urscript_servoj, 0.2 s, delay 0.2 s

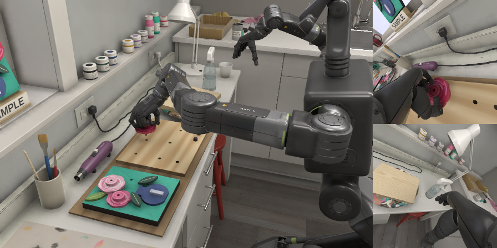R joints 94 95 -57 126 -105 92 -124, 390 -448 984, 0 1 -100, 88 -48 0, 96, tips 15 -12 123, 21 106 124, 4 106 125, -13 107 122, -28 104 102. L joints 99 0 -93 58 55 -94 99, 649 9 840, -1 0 -100, -75 -66 1, 18, tips 16 -24 107, 17 -68 108, 7 -44 65, -10 -40 58, -21 -41 53. Torso joints 181. Base. Camera 129 1005 1500, 30 -81 -50, -94 -34 1
servoj([1.6468, 1.6510, -0.9988, 2.1926, -1.8327, 1.6142, -2.1640]) # right
rq_move(0) # right
set_thumb([0.015, -0.012, 0.123]) # right
set_index([0.021, 0.106, 0.124]) # right
set_middle([0.004, 0.106, 0.125]) # right
set_ring([-0.013, 0.107, 0.122]) # right
set_little([-0.028, 0.104, 0.102]) # right
servoj([1.7337, -0.0018, -1.6192, 1.0185, 0.9635, -1.6339, 1.7335]) # left
rq_move(208) # left
set_thumb([0.016, -0.024, 0.107]) # left
set_index([0.017, -0.068, 0.108]) # left
set_middle([0.007, -0.044, 0.065]) # left
set_ring([-0.010, -0.040, 0.058]) # left
set_little([-0.021, -0.041, 0.053]) # left
set_torso([0.181])
set_base([0.000, 0.000, 0.0000])

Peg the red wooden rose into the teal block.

servoj([1.7675, 0.2557, -1.5891, 1.3429, 0.9653, -1.5437, 1.5551]) # left
rq_move(248) # left
set_thumb([0.017, -0.033, 0.104]) # left
set_index([0.019, -0.058, 0.104]) # left
set_middle([0.007, -0.045, 0.063]) # left
set_ring([-0.011, -0.042, 0.056]) # left
set_little([-0.022, -0.042, 0.051]) # left
set_base([0.000, 0.000, -0.0002])
